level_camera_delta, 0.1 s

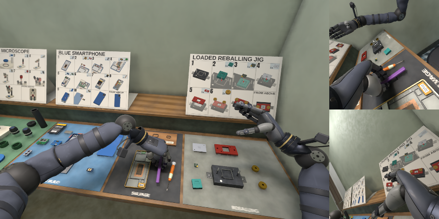R 270 318 418, -96 6 27, 22 -42 88, 96, tips 15 -12 123, 21 106 124, 4 106 125, -13 107 122, -28 104 102. L -21 518 368, 8 100 -1, -99 9 12, 6, tips 15 -37 124, 23 -59 125, 6 -58 125, -10 -40 63, -21 -39 56. Base. Camera 1325, 0 56 83, 100 0 0

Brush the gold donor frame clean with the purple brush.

R500500500 L499493500500500500494t503474488i498513495m499512494r500500497l500499499 B500500500
